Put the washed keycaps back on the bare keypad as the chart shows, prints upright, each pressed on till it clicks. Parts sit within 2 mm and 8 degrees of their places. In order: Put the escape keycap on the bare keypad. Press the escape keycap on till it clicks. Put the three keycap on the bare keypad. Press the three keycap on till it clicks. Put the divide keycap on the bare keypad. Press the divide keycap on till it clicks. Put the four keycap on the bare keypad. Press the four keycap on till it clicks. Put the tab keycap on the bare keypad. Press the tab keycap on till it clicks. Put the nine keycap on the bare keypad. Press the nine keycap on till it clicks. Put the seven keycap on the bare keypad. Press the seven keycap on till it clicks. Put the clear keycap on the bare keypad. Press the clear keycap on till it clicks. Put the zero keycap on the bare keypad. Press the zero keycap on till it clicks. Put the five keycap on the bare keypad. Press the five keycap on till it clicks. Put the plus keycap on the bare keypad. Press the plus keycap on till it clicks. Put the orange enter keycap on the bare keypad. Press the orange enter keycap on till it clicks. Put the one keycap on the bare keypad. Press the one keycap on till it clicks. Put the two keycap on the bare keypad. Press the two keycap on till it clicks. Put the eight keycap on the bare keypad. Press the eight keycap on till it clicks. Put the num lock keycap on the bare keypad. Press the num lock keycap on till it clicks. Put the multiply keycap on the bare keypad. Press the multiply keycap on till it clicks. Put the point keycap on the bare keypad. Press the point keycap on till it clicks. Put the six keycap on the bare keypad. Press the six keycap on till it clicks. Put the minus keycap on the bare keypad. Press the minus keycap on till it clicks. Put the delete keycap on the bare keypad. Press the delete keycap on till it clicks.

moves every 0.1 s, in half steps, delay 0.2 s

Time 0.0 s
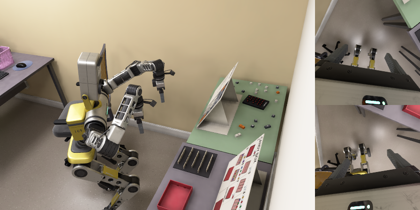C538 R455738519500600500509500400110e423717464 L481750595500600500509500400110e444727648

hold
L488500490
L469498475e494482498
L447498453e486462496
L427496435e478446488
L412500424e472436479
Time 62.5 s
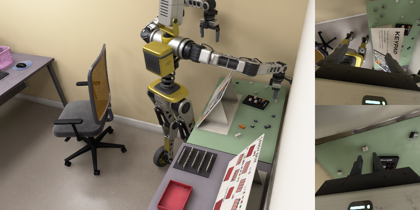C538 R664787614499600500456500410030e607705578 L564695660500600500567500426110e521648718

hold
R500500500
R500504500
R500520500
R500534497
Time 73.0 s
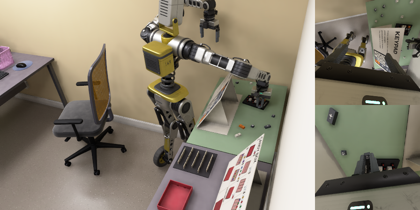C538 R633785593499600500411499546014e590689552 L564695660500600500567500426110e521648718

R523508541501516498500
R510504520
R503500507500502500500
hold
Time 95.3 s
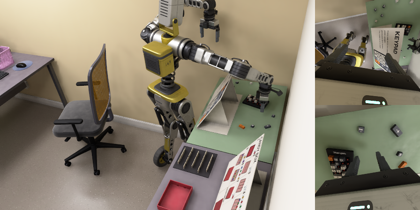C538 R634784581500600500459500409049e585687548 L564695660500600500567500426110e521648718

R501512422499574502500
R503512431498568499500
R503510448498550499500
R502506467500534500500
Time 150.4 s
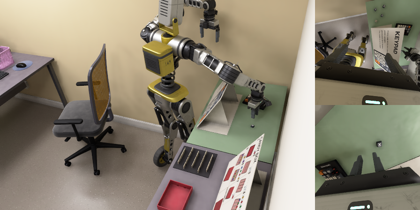C538 R618787568500600500430500429030e571686540 L564695660500600500567500426110e521648718

R489504477
hold
R500500500
hold
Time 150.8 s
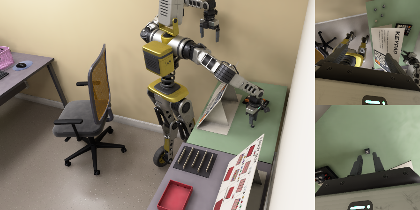C538 R613788560500600500429500430030e566684538 L564695660500600500567500426110e521648718

R500504500
R501520498
R504534498e520514507
R503534500e520518507
R500526500
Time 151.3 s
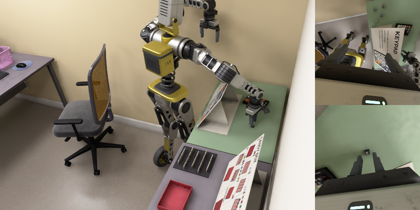C538 R614791560500600500429500430030e567684538 L564695660500600500567500426110e521648718

R500516500
R500508500
hold
hold
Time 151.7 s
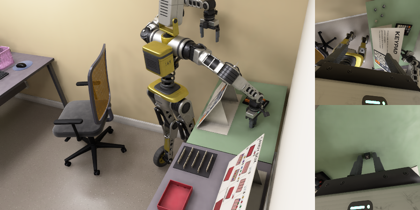C538 R614796560500600500429500430030e570687540 L564695660500600500567500426110e521648718

R500500500500502500482
hold
R500500500500500500500
hold
R500496500
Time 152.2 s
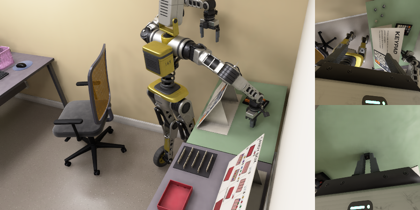C538 R614796560500600500428500430014e570687540 L564695660500600500567500426110e521648718

R500470500
R500448500
R498458499
hold
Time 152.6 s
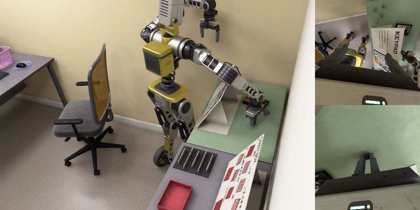C538 R614792560500600500429500430015e569686539 L564695660500600500567500426110e521648718

hold
hold
R508496520
R519490543500498500500
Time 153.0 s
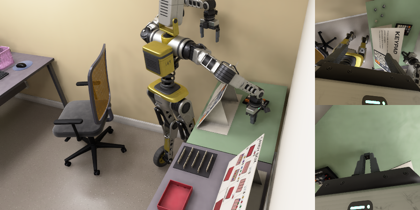C538 R614788560500600500429500430015e565684538 L564695660500600500567500426110e521648718

R531488566500496500500e537514514
R540486585500494500500e549520520
R545486599500494500500e559524527
R547490602500494500500
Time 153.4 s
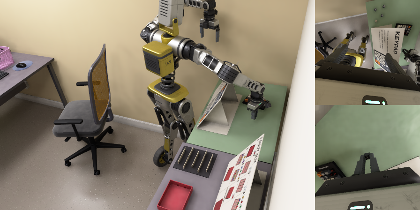C538 R618786570500600500430500429015e570685540 L564695660500600500567500426110e521648718

R546496604500494500500
R546502604500496500500
R544508597500496500500
R541510588500496500500
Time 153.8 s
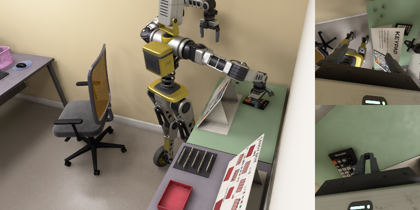C538 R628785592500600500433500426015e584690547 L564695660500600500567500426110e521648718

R530508568501496498500
R519506546
R509504521
hold
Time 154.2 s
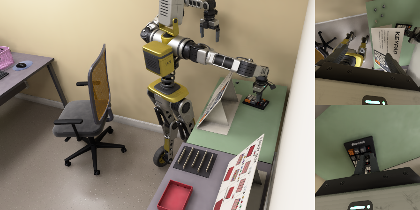C538 R636786609500600500435500424015e597694559 L564695660500600500567500426110e521648718

hold
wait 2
R501506498
R501514498
R500516500
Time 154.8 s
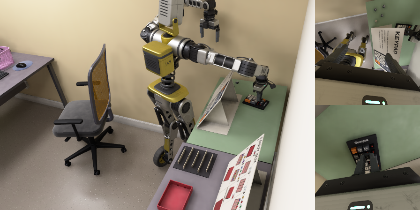C538 R637787610500600501435501424015e599694561 L564695660500600500567500426110e521648718

R500514500
R500510500
R500506500499498502504
hold
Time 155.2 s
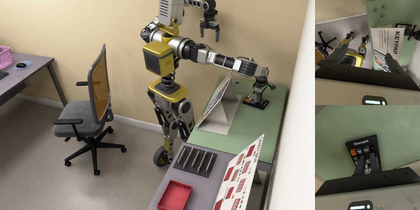C538 R637790610500600501435501424015e599695562 L564695660500600500567500426110e521648718

R500502500500500500500
R500500500
R500498500
R502490501
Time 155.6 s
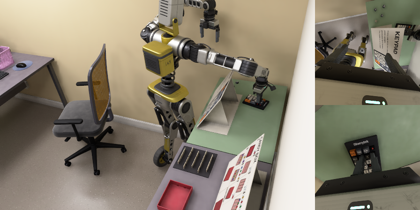C538 R637791610500600500436500423019e600695563 L564695660500600500567500426110e521648718

R500486500
R500488500
hold
hold
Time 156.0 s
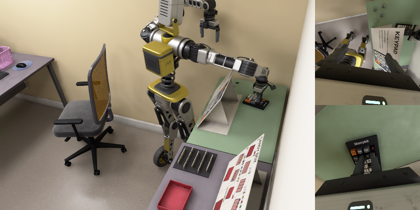C538 R637789610500600500435500424019e599695562 L564695660500600500567500426110e521648718

hold
R500502500500500500481
hold
hold
hold
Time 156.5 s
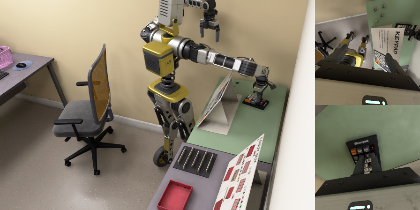C538 R637788610500600500435500424004e599695562 L564695660500600500567500426110e521648718

R497508500
R497524500
R497528500
R500516500
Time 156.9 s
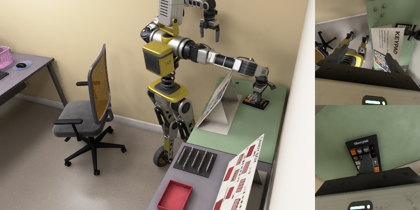C538 R637790610500600500436500424000e599695562 L564695660500600500567500426110e521648718

hold
hold
R494490508502502504530
R488468521505504506500
